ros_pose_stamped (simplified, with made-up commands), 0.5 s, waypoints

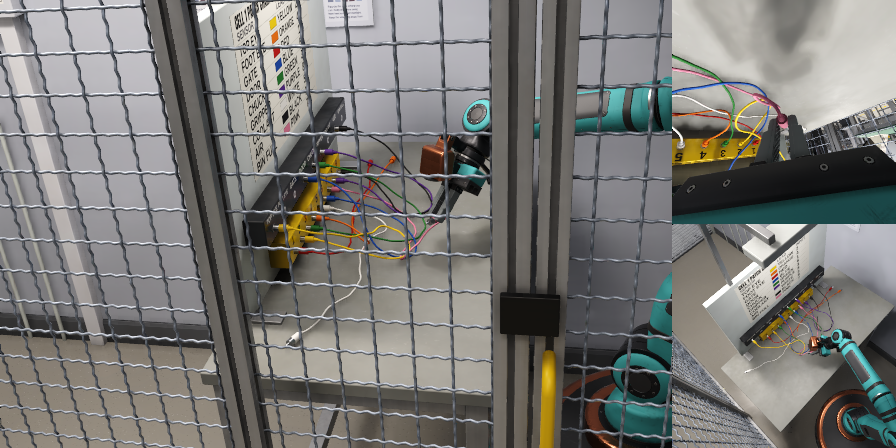R 499 122 102, 22 64 -73, -94 34 1, 13. Camera -253 1452 901, 54 -70 -47, -82 -57 -9
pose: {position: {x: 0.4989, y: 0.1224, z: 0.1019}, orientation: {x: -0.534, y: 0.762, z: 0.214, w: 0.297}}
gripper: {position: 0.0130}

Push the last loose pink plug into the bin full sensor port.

pose: {position: {x: 0.6287, y: -0.0466, z: 0.1535}, orientation: {x: -0.335, y: 0.870, z: 0.131, w: 0.337}}
gripper: {position: 0.0000}
